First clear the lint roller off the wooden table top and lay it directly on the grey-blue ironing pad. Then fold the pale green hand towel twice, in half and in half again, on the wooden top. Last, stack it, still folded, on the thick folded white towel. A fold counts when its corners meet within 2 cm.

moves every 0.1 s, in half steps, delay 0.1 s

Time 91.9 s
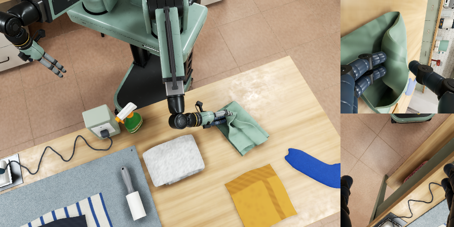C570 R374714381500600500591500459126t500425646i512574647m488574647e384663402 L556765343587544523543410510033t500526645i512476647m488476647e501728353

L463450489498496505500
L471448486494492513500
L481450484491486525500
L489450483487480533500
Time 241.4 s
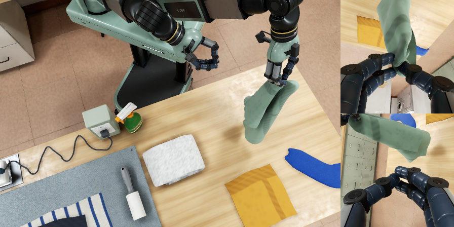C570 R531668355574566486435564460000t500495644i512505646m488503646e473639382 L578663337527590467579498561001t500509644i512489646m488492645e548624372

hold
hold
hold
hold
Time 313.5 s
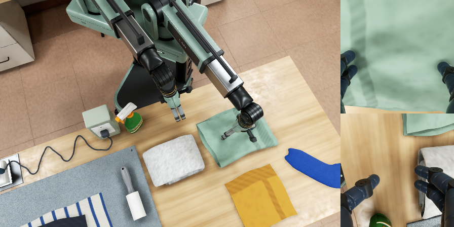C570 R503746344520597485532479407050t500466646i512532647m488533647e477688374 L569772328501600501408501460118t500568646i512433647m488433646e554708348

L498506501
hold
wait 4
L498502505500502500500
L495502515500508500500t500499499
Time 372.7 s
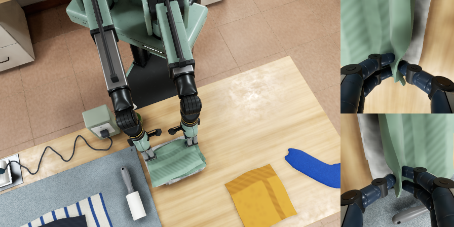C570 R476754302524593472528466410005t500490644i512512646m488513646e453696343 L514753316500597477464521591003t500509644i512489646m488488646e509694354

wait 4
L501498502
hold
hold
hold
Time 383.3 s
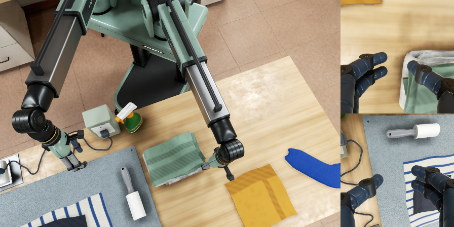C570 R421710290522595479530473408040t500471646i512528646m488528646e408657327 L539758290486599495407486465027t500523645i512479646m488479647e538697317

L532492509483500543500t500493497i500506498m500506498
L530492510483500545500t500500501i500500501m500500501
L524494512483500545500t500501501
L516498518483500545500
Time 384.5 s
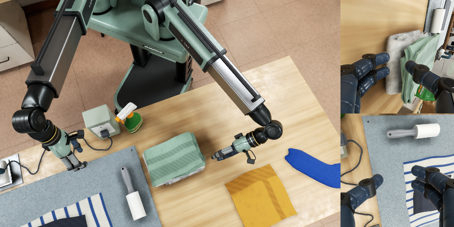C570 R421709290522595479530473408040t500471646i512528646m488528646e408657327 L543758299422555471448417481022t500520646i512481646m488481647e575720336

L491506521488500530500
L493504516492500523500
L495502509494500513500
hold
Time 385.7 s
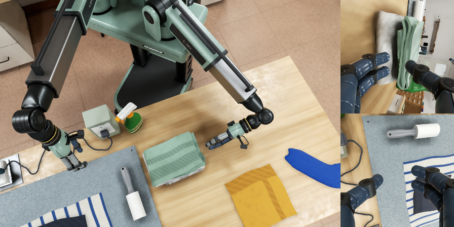C570 R421709290522595479530473408040t500471646i512528646m488528646e408657327 L536760313415534460470406485022t500520646i512481646m488481647e572731352

L453498560500486500500
L457500538500492500500
R498500501 L457500517
L462500506
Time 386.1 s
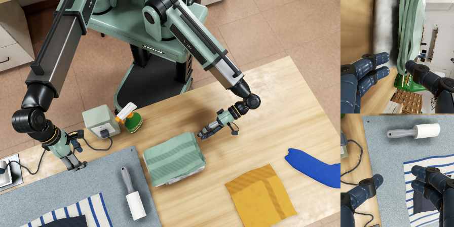C570 R421709290522595479530473408040t500471646i512528646m488528646e408657327 L528760323419534453471406483022t500520646i512481646m488481647e562731367

L472500500
hold
L496498500
hold
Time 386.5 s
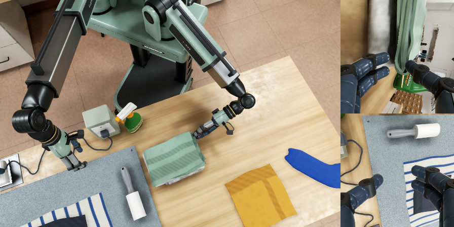C570 R421710290522595479530473408040t500471646i512528646m488528646e408658328 L524761323419534453471406482022t500520646i512481646m488481647e557730369

hold
L497498499
L492496497
L489496494499498498500
R498498501 L486496493
L487496494
L489494494
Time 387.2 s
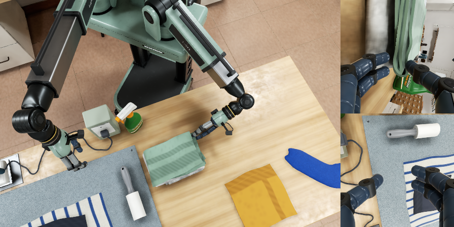C570 R421710290522595479530473408040t500471646i512528646m488528646e408658328 L523760322419535452470406482022t500520646i512481646m488481647e556730368

L489494494
L489492494
L490494495t500495500i500505500m500504500
L493498498
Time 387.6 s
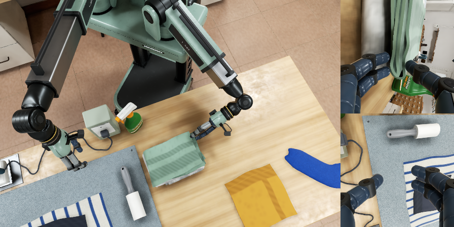C570 R421710290522595479530473408040t500471646i512528646m488528646e408658328 L521760321419535452470406482021t500520646i512481646m488482646e554729368

L496502500t500495500
L498504501t500495500i500505500m500504501
L500504500t500495500i500505500m500503501
Lt500495500i500505500m500503501
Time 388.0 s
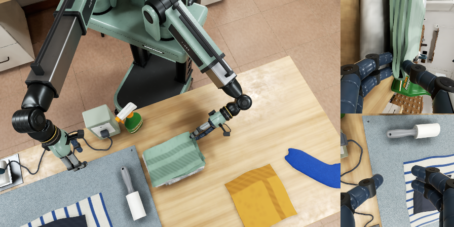C570 R421710290522595479530473408040t500471646i512528646m488528646e408658328 L520760321419535452470406482011t500515646i512486646m488487646e554729367

L498502501t500495500i500505500m500504500
Lt500494500i500505500m500505500
Lt500494499i500506500m500505500
Lt500498499i500506499m500505500
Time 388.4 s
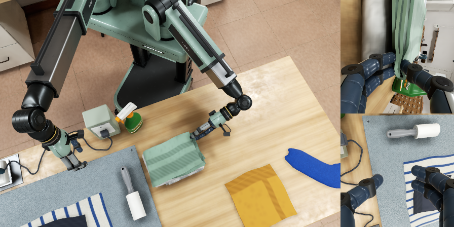C570 R421710290522595479530473408040t500471646i512528646m488528646e408658328 L521761321419535452470406482004t500511647i512490647m488491647e554730367

Li500508499m500507499
Li500508499m500507499
Li500507499m500508499
Lt500491497i500504498m500505498
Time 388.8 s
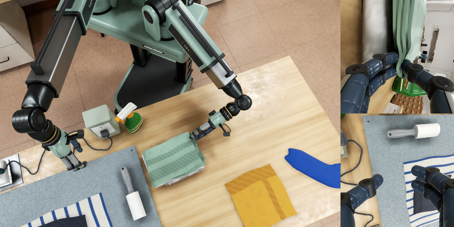C570 R420710290522595479530473408040t500471646i512528646m488528646e408658328 L521761321419535452470406482003t500513647i512494648m488493648e554730367

Lt500487495i500507496m500507496
Lt500483493i500509495m500509495
L499498503498502501500m500510495
L498498505
L497498510
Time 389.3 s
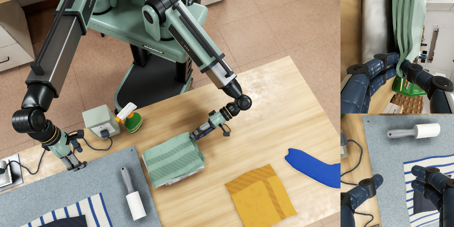C570 R420710290522595479530473408040t500471646i512528646m488528646e408658328 L520761321419534452470406483001t500512647i512495647m488494648e554730367

L496498512
L497498514
L497498514
L498498516
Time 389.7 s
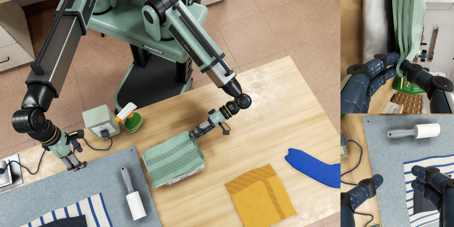C570 R421710290522595479530473408040t500471646i512528646m488528646e408658328 L520761323419534452470406483000t500512647i512495647m488494648e554730369

L496498517
hold
hold
hold
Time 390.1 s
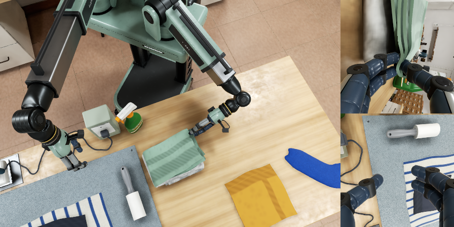C570 R420710290522595479530473408040t500471646i512528646m488528646e408658328 L520761325419534452471406483000t500512647i512495647m488494648e553730371

hold
L499498498
L500498496503500501500
L501498491
L502498488
L501500487
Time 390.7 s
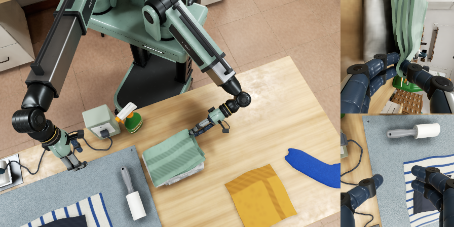C570 R420710290522595479530473408040t500471646i512528646m488528646e408658328 L520761325419534453471406482000t500512647i512495647m488494647e553730370

L503500486
L502500484
L502500484
L501500487
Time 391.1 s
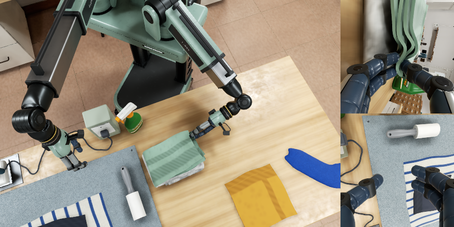C570 R421710290522595479530473408040t500471646i512528646m488528646e408658328 L521761322419534453471406482000t500512647i512495647m488494647e554731368

L502500488
L501498491
hold
hold
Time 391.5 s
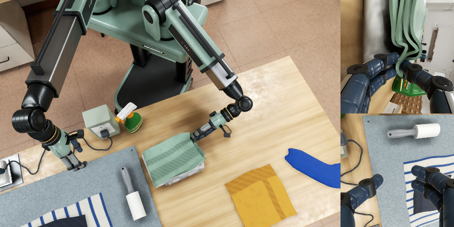C570 R421710290522595479530473408040t500471646i512528646m488528646e408658328 L521761320419534453471406482000t500512647i512495647m488494647e555731366

hold
L498498505499500498500
L495498510497498499500
L494498517
L494496522
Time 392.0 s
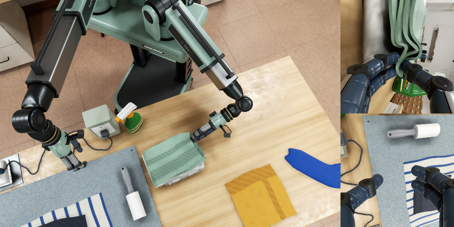C570 R421710290522595479530473408040t500471646i512528646m488528646e408658328 L521761320419534453471406483000t500512647i512495647m488494647e555731367

L492496524
L494496524t500486494
L496496517t500490496i500505497m500505497
Lt500498498i500496499m500497499
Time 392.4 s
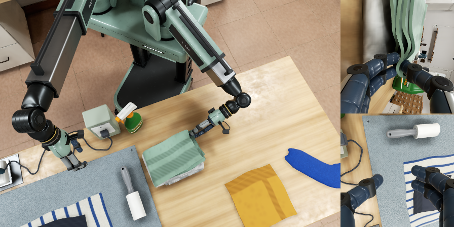C570 R420710290522595479530473408040t500471646i512528646m488528646e408658328 L520761324419534452471406483000t500512647i512495647m488494647e553730370

L497498503t500504498i500491499m500492499
Lt500505499i500491499m500492499
Lt500505500i500491500m500492500
Li500495500m500496500
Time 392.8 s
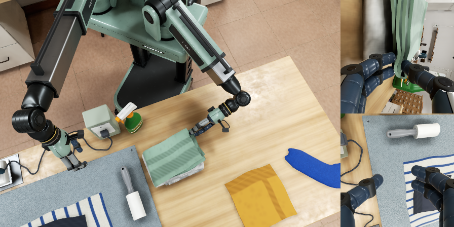C570 R420710290522595479530473408040t500471646i512528646m488528646e408658328 L520761325419534452471406483009t500514645i512488646m488488646e553730371

Lt500501500i500499500
Lt500504500i500497500m500496500
L501498502
L503498501m500497500
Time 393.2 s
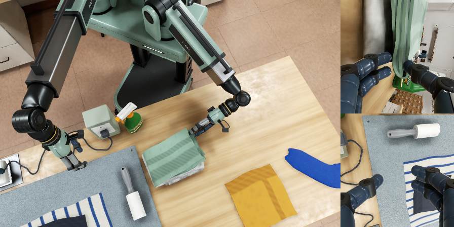C570 R421710290522595479530473408040t500471646i512528646m488528646e408658328 L520761325419534452471406483018t500518646i512483646m488483646e553730371

L505498502
L508500503
L509500507498492501500
L509500512495484504500
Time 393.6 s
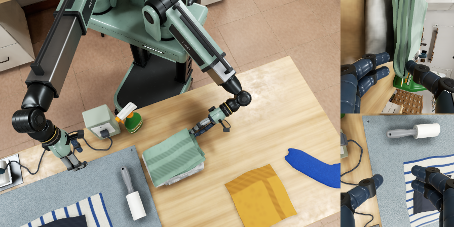C570 R421710290522595479530473408040t500471646i512528646m488528646e408658328 L521761325419534452471406483022t500520646i512481646m488481646e554730372

L508500516494474507500
L508502516495472509500
L508500514495474509500
L506500510494478507500
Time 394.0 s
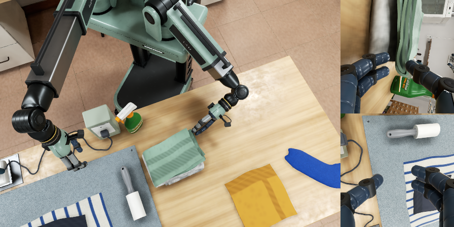C570 R420710290522595479530473408040t500471646i512528646m488528646e408658328 L523761327426529440477404482022t500520646i512481646m488481646e552732379

L505500507497486503500
hold
L501498502
hold
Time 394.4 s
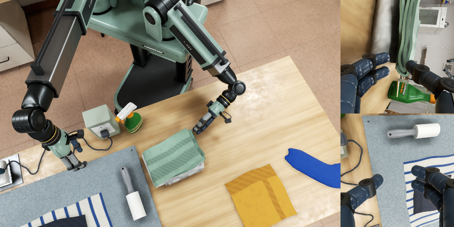C570 R420710290522595479530473408040t500471646i512528646m488528646e408658328 L524761328430526434481404482022t500520646i512481646m488481646e550734384

hold
L495496493507504491500
L492494486515508483500
L488492481524512473500
L489492478526514473500
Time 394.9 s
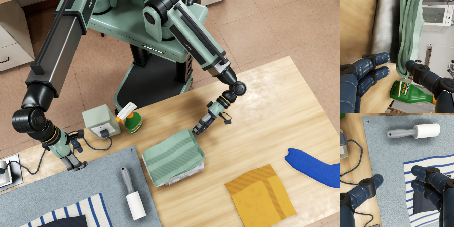C570 R421710290522595479530473408040t500471646i512528646m488528646e408658328 L523761327430534437474406478022t500520646i512481646m488481646e549731382

L488492481519510477500
L487494484
L484496487
L486496491t500495500i500505500m500505500
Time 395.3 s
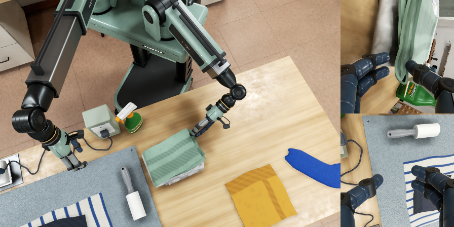C570 R421710290522595479530473408040t500471646i512528646m488528646e408658328 L521761324432548445462412470022t500520646i512481646m488481646e547723375

hold
L495494498t500495500
L498494501t500495500i500505500m500505500
L501494504t500495500i500505500m500505500
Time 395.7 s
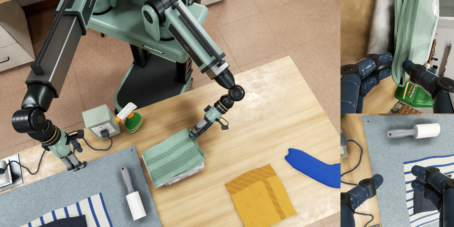C570 R420710290522595479530473408040t500471646i512528646m488528646e408658328 L520760323432548445462412470013t500515646i512486646m488486646e546722374

L501494504t500495500i500505500m500505500
L501494504t500494500i500505500m500505500
L500496504t500494500i500505500m500505500
L500496504t500493499i500506500m500506500
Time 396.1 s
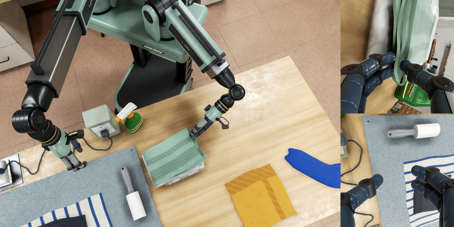C570 R420710290522595479530473408040t500471646i512528646m488528646e408658328 L520760324432548445462412470005t500512647i512490647m488490647e546722375

Lt500497498i500506499m500507499
L499498503t500497498i500508499m500508499
Li500508499m500509499
Li500508499
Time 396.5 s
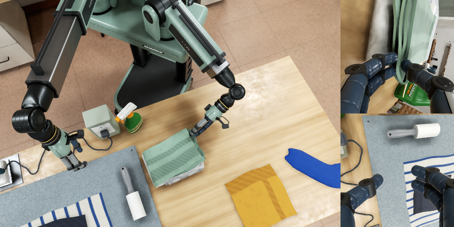C570 R420710290522595479530473408040t500471646i512528646m488528646e408658328 L520759324432548445462412470004t500514647i512493648m488493648e546722375

Lt500490496i500505497m500505497
Lt500485495i500508496m500508496
Lt500482493i500509495m500510495
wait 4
L501498502
L503498503502502499500
L503500507
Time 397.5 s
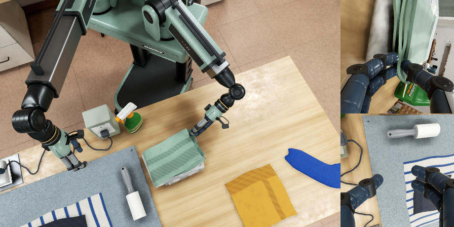C570 R420710290522595479530473408040t500471646i512528646m488528646e408658328 L520759324432548445462412470002t500513647i512494648m488494648e546722375

L502500510
L499500513
L497500514
L495500515
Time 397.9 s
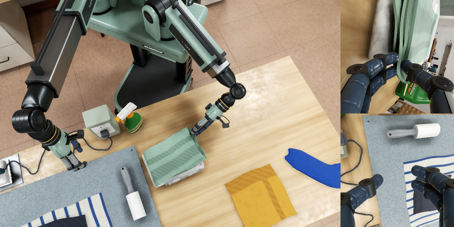C570 R420710290522595479530473408040t500471646i512528646m488528646e408658328 L521760325431549446462413470002t500513647i512494648m488494648e547722376

L494500513
hold
hold
hold
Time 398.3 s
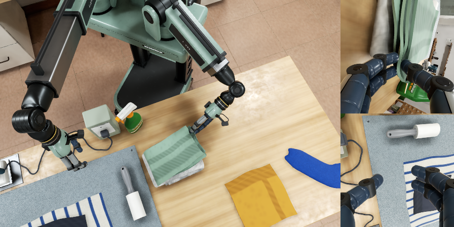C570 R420710290522595479530473408040t500471646i512528646m488528646e408658328 L520760328431549446462413470002t500513647i512494648m488494648e546722378

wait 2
L498494501
L496492500t500489495i500506497m500506497
L495488498t500499497i500496498m500496498
L491486495t500506498i500488499m500488499
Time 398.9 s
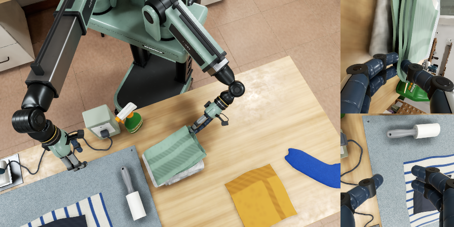C570 R420710290522595479530473408040t500471646i512528646m488528646e408658328 L520759328431549446462413470002t500513647i512494648m488494648e546721378

L491484493t500507499i500487499m500487499
L490484491502502499500t500508500i500488500m500488500
L493484483503502497500t500504500i500495500m500495500
L496486474503504497500t500501500
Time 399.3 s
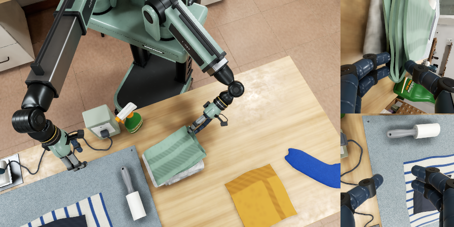C570 R420710290522595479530473408040t500471646i512528646m488528646e408658328 L519757326431549447461413469022t500520646i512481647m488481647e545720377

L499488466503504497500
L504490462503504497500m500501500
L508492460
L510496460502502495500
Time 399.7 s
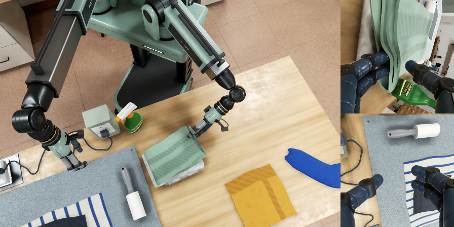C570 R420710290522595479530473408040t500471646i512528646m488528646e408658328 L519756321431552449459414469023t500520646i512480647m488481647e545717371

L512496461502502495500
L513498463502504495500
L514498469
L512498476
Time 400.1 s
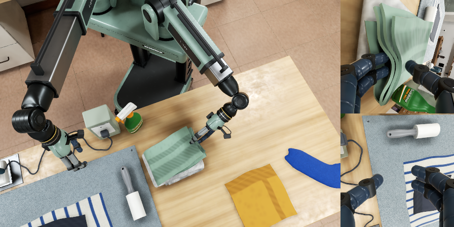C570 R420710290522595479530473408040t500471646i512528646m488528646e408658328 L521755314431554451456416468022t500520646i512480647m488481647e548716364

L507498484
hold
hold
hold
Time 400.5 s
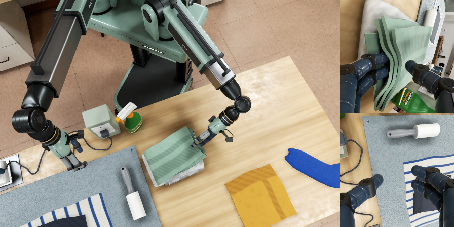C570 R420710290522595479530473408040t500471646i512528646m488528646e408658328 L523755311431554452456416468022t500520646i512480647m488481647e549716360

L497498499
L495498498t500495500i500505500m500505500
L495500498
L497502499t500495500i500505500m500505500
L501506502t500494500i500505500m500506500
L503506503t500495500i500505500m500506500
